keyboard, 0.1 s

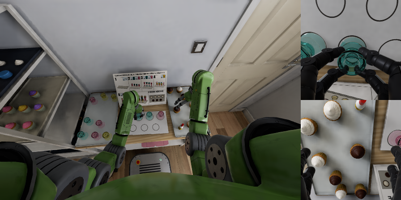R 254 605 355, 0 100 0, -100 0 -9, 126, tips 18 -74 147, 18 74 147, -18 74 147, -18 -74 147. L -97 731 339, 6 100 4, -99 6 -9, 20, tips 19 19 146, 18 -17 146, -18 -12 146, -18 15 146. Base. Camera 795, 0 84 55, 100 0 0

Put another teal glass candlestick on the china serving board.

L> z2 middle 0 -1 0
